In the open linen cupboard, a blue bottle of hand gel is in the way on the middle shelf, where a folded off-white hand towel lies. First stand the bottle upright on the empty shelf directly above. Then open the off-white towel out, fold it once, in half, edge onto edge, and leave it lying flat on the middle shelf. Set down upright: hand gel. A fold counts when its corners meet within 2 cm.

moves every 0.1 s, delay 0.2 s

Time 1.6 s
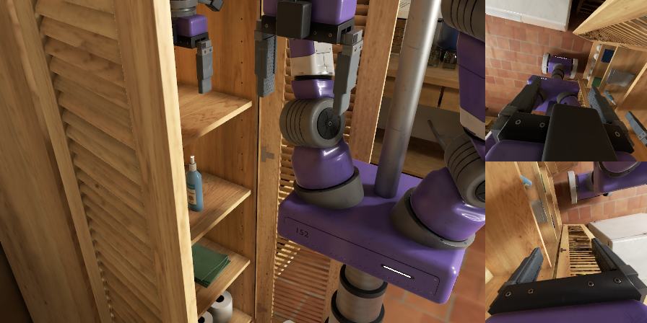C531 R472571439500600500583500444094e532522482 L519551371500600500417500556094e583524393

hold
R500501500 L500501500
R500505500e500505500 L500505500e500505500
R500509500e500510500 L500509500e500510500
R500514500e500515500 L500514500e499515500
R500517500e500518500 L500517500e499519500
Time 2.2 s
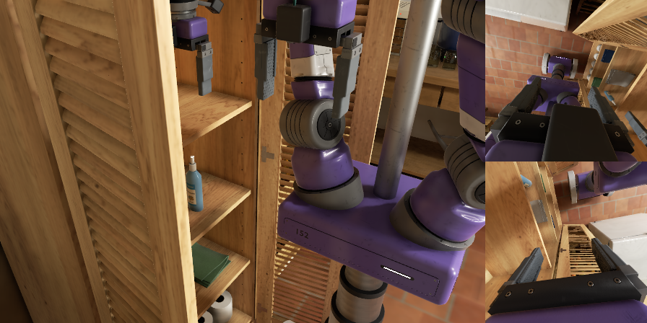C531 R472573439500600500583500444094e532523482 L519553371500600500417500556094e583525393

R500522500e500521500 L500522500e501521500
R500525500e500521500 L500525500e503520500
R500526500e501520500 L500525500e503519500
R500522500e500520500 L500522500e501519500
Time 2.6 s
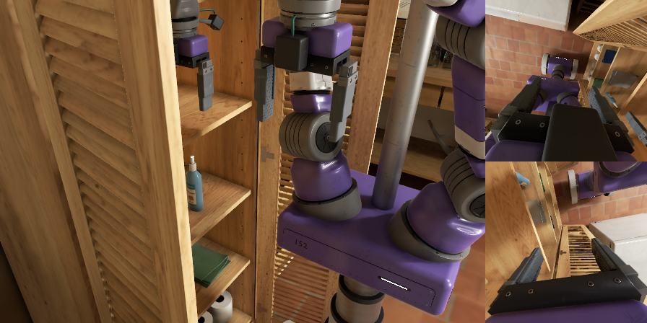C531 R472581439500600500583500444094e532531482 L519561371500600500417500556094e583533393

R500520500e500520500 L500520500e500520500
R500520500e500520500 L500520500e500520500
R500519500e500520500 L500520500e500520500
R500519500e500520500 L500520500e500520500
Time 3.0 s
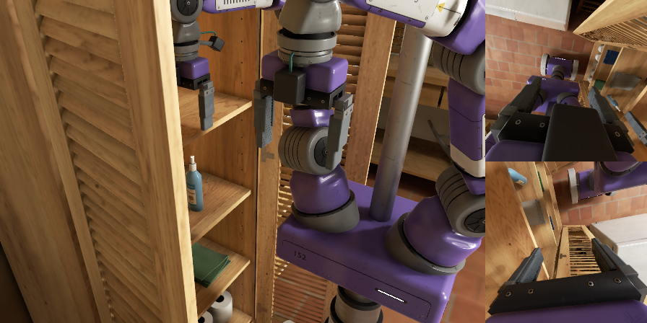C531 R472591439500600500583500444094e532540482 L519571371500600500417500556094e584541393

R500519500e500520500 L500520500e500520500
R500519500e500520500 L500519500e499520500
R500520500e500520500 L500520500e500520500
R500520500e500520500 L500520500e500520500
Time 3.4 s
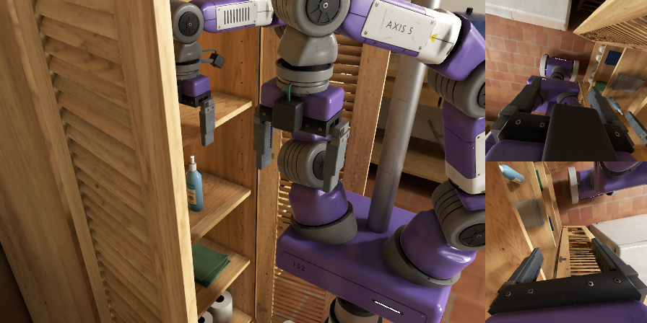C531 R472600439500600500583500444094e532548482 L519580371500600500417500556094e584550393

R500521500e500520500 L500520500e500520500
R500520500e500520500 L500520500e500520500
R500520500e500520500 L500521500e500520500
R500519500e500520500 L500519500e499520500
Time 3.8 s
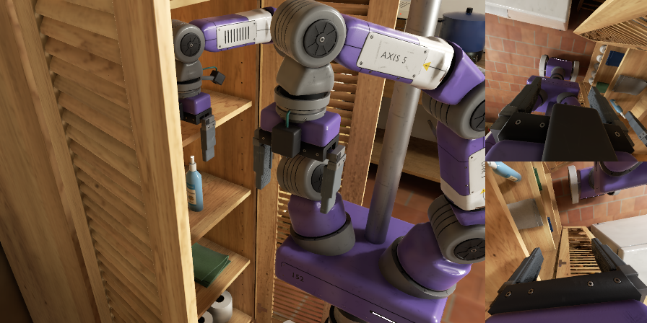C531 R472610439500600500583500444094e532560482 L519590371500600500417500556094e584561393

R500519500e500520500 L500519500e499520500
R500520500e500520500 L500520500e500520500
R500520500e500520500 L500520500e500520500
R500520500e500520500 L500519500e500520500
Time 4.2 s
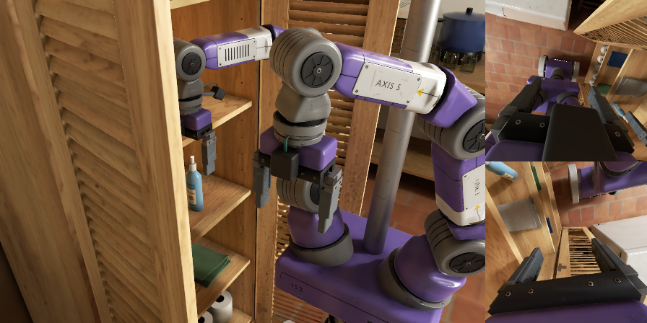C531 R472617439500600500583500444094e532566482 L519598371500600500417500556094e584568393

R500519500e500520500 L500519500e500520500
R500519500e500520500 L500520500e500520500
R500520500e500520500 L500520500e500520500
R500519500e500520500 L500519500e499520500
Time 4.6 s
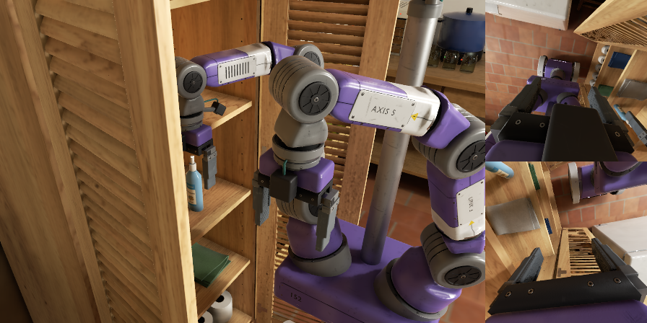C531 R472627439500600500583500444094e532577482 L519607371500600500417500556094e584579393

R500516500e500520500 L500516500e498521500
R500512500e499518500 L500512500e496519500
R500508500e499511500 L500507500e498512500
R500503500 L500503500
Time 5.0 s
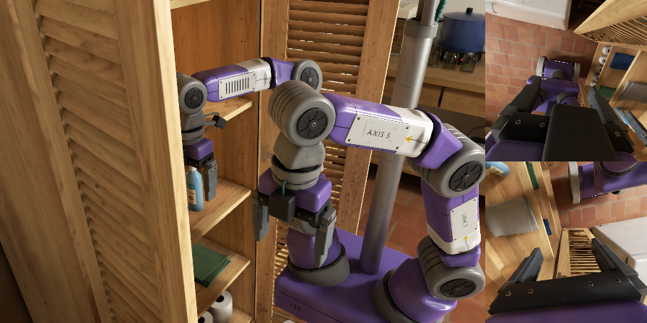C531 R472634439500600500583500444094e532584482 L519614371500600500417500556094e584586393

hold
hold
hold
R499505503503498499500 L510500497
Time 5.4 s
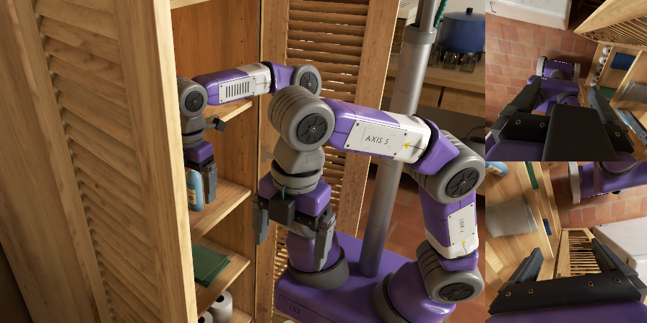C531 R472635439500600500583500444094e532587482 L519615371500600500417500556094e583589393

R499510506507495498500 L522500493
R499514508510492496500 L534500488
R498517510513490495500 L542500485
R496519512514490495500 L546500484
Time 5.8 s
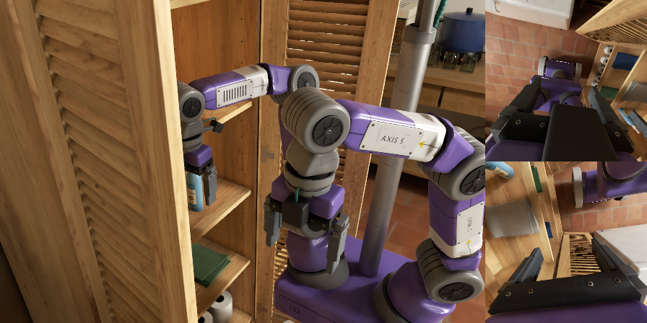C531 R472639441503600509587502450094e530586481 L528615368500600500417500556094e592586392

R497519512514490495500 L548500484
R497519512514489495500 L548500484
R496519512514489496500 L548500484
R496519512514489496500 L548500485
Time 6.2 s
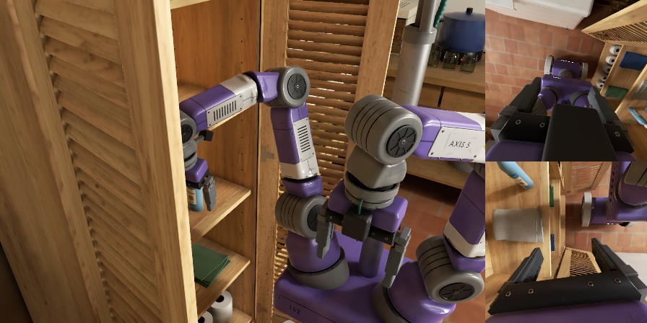C531 R470646446507596528593504463094e525586478 L546615362500600500417500556094e607584390

R496518512514490495500 L548500485
R496517512515490495500 L546500485
R496516514515489495500 L542500486
R496516517514489496500 L533500489
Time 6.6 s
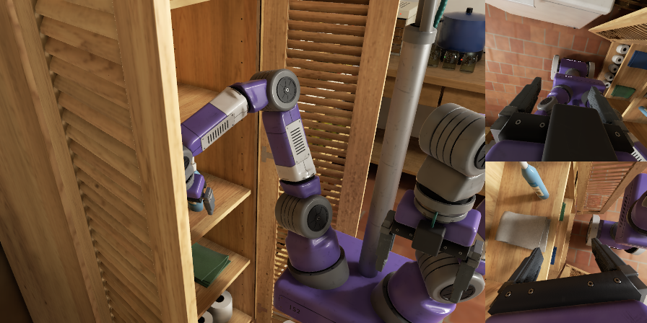C531 R468655452507585552598503481094e516587472 L569615354500600500417500556094e629586389

R497517523515491497500 L523500492
R497519533516493498500 L512499496
R497520541517494499500
R498519546517494500500
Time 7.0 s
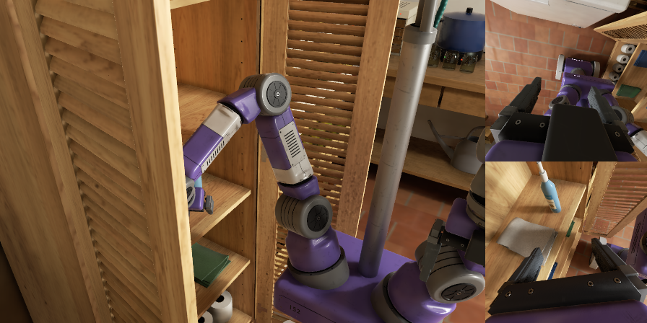C531 R467661460503573568600501494094e513587469 L580615351500600500417500556094e635588389

R499518547517494501500
R499517545517494501500
R499515542516494500500
R499512534512495500500
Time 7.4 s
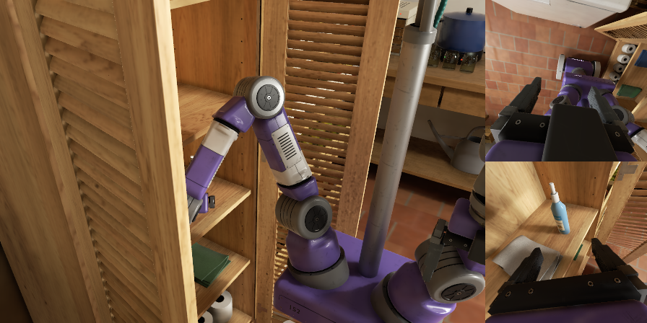C531 R466671483496550586600501505094e508589468 L580615351500600500417500556094e636588389

R499509524508497500500
R500504512505498500500
R500501503
R500500500500500501500
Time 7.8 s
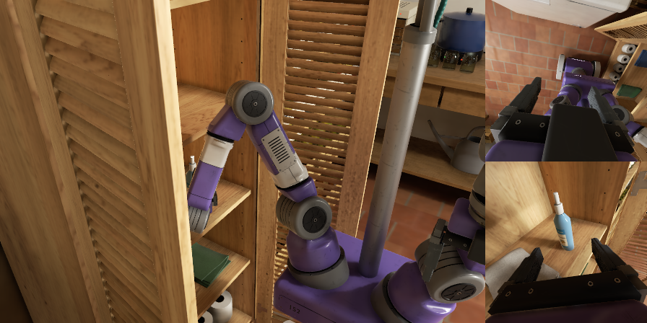C531 R466675493491538592600499510094e504591467 L580615351500600500417500556094e636588389

hold
R499501502
R499504511501500500500
R498508522503500500500
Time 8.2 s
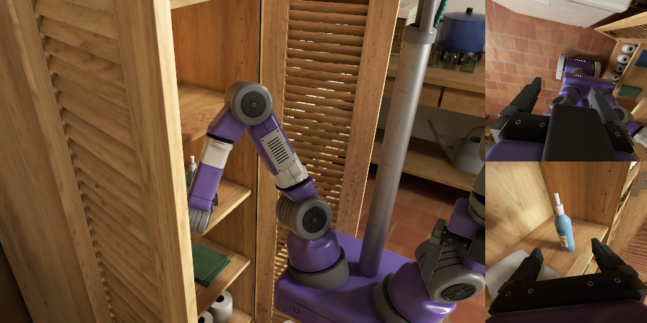C531 R465675494490537592599500510094e503591467 L580615351500600500417500556094e636588389

R496512535505500501500
R494515543506500501500
R495515543506500501500
R495513539505500501500
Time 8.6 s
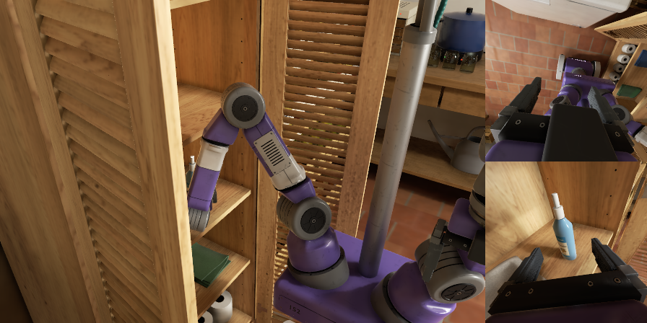C531 R464679505490532594599500510094e500593467 L580615351500600500417500556094e636588389

R496511534503500500500
R497509529
R498506524
R498505520
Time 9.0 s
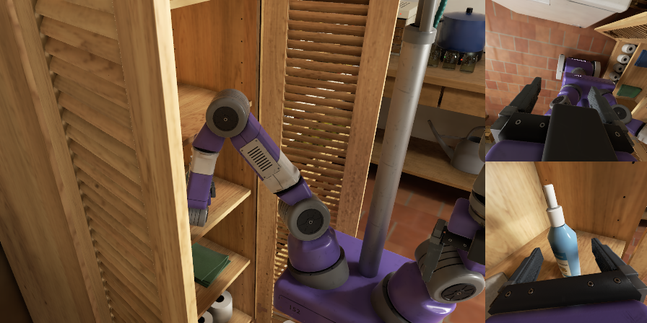C531 R462685523491526596600500510094e491599469 L580615351500600500417500556094e636588389

R499503512
hold
hold
hold
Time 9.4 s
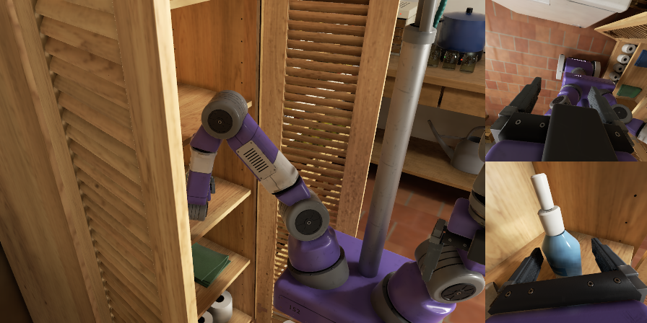C531 R461686529491526596600500510094e490600470 L580615351500600500417500556094e636588389

R500500500500500500460
R500500500500500500460
R500500500500500500460
hold
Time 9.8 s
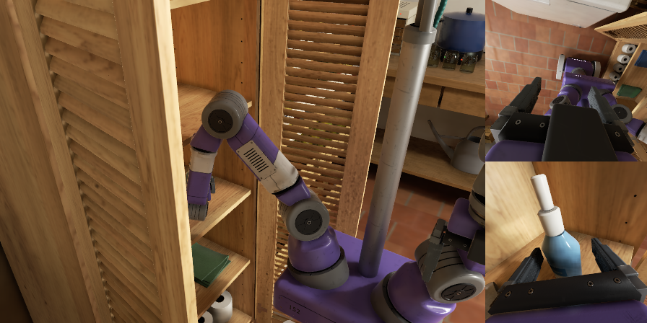C531 R461686529491526596600500510094e490600470 L580615351500600500417500556094e636588389

R500500500500500500460
R500500500500500500460
R500500500500500500460
R500500500500500500490
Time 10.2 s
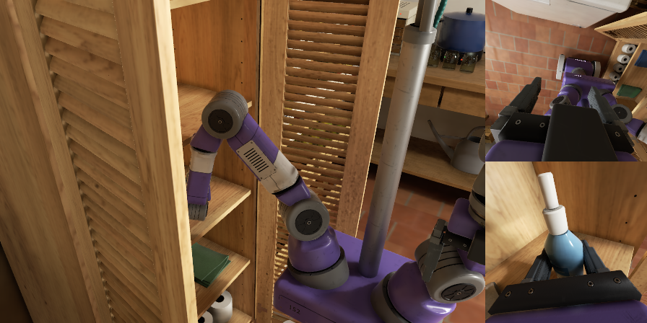C531 R461686529491526596600500510055e490600470 L580615351500600500417500556094e636588389

R500500500500500500490
R500500500500500501490
hold
hold
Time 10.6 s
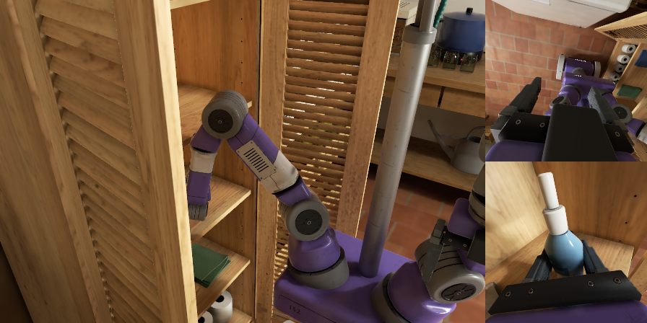C531 R461686529491526596600500510054e490600470 L580615351500600500417500556094e636588389

R500500500500500500500
hold
hold
hold
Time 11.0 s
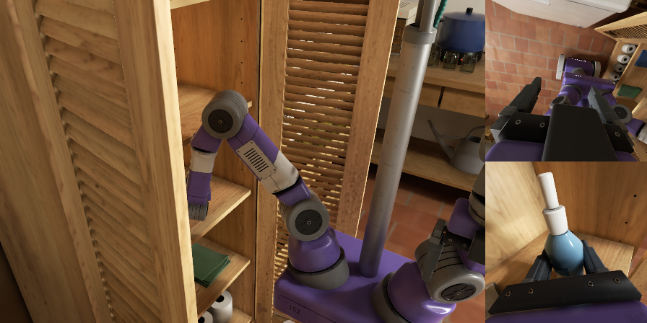C531 R461686529490526596600500510054e490600470 L580615351500600500417500556094e636588389

R500490494
R500480485
R500479470500499500500
R500484456
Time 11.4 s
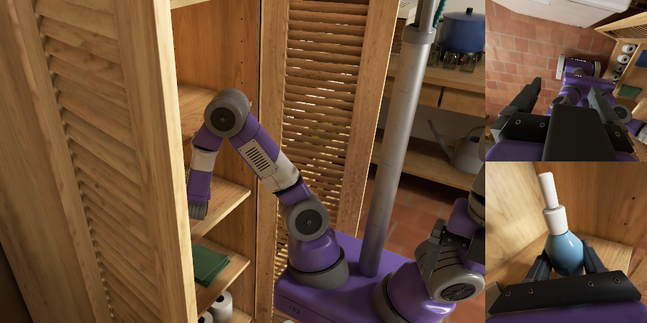C531 R461683527490526596600500510054e492599470 L580615351500600500417500556094e636588389

R499489449501498500500
R500493446501498500500
R500495445501498500500
R499495445500497500500
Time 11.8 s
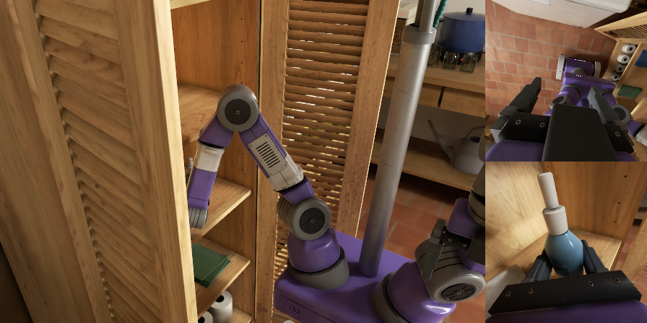C531 R462677505487526596599500513054e497594466 L580615351500600500417500556094e636588389

R498494445500497500500
R497492446500496500500
R493490446500491500500
R489487446500486500500
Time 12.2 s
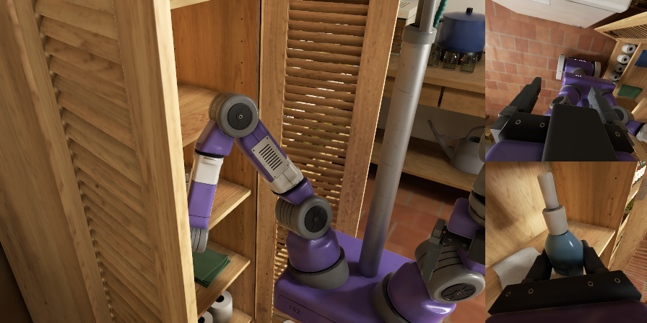C531 R461674484483526595599500517054e495595459 L580615351500600500417500556094e636588389

R487483447501484500500
R487478451501483500500
R489468461500484500500
R492457472500486501500
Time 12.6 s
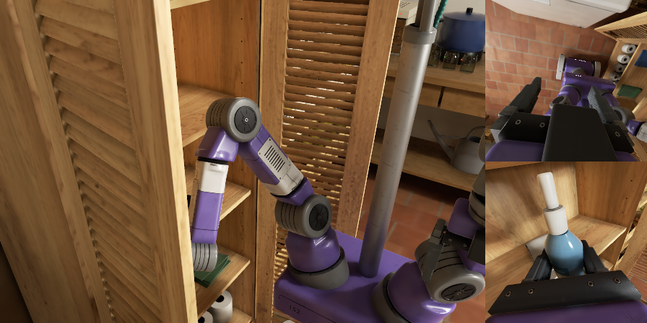C531 R456667458461526588592500540054e496594451 L580615350500600500417500556094e636588389

R495450484500488501500
R497447493500490500500
R498445498500491500500
R498445498500491500500
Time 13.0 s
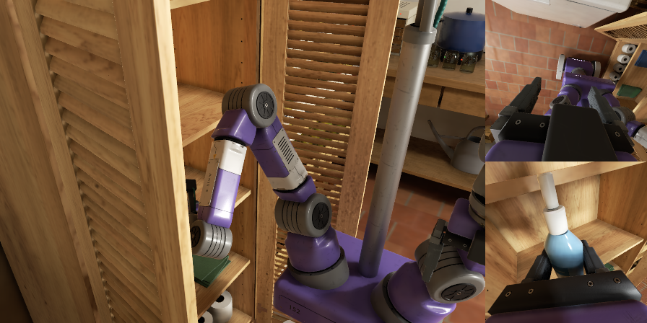C531 R453649450447526581583500555054e504590457 L580615350500600500417500556094e636588389

R498445498500491501500
R498445498501491501500
R499445498501491500500
R498445498500491500500e521500518
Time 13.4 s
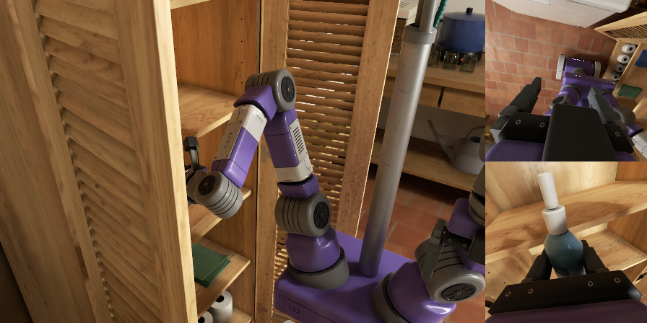C531 R453625449436526572575500566054e517586471 L580615351500600500417500556094e636588389

R494446501500490501500
R488451506501490501500
R476467518500493500500 L500500500
R464485529500496500500
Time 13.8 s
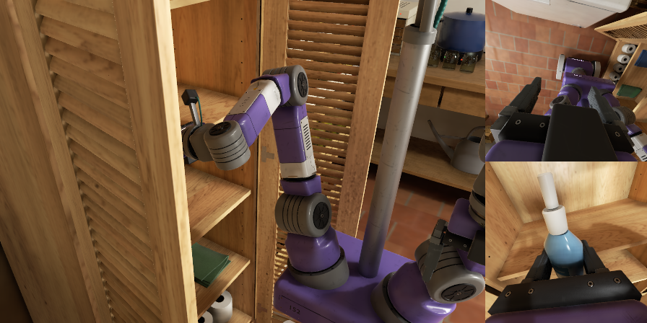C531 R450599450425526561563500577054e527587481 L580615351500600500417500556094e636588389

R459497535
R459502535500498501500
R462504533
R466505529500499500500
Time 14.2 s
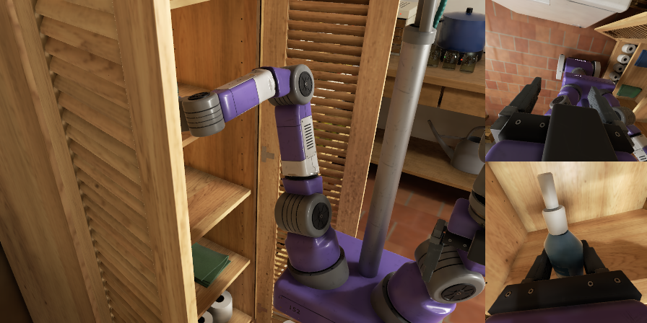C531 R435595462423526559561500579054e529587483 L580615351500600500417500556094e636588389

R476508520
R486511512500499500500
R494513505
R499514502
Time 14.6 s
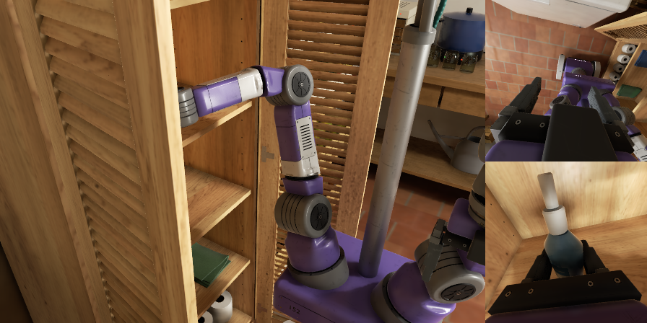C531 R422598473422526557559500581054e528588484 L580615351500600500417500556094e636588389

R500509500
hold
hold
R499500500500500500500
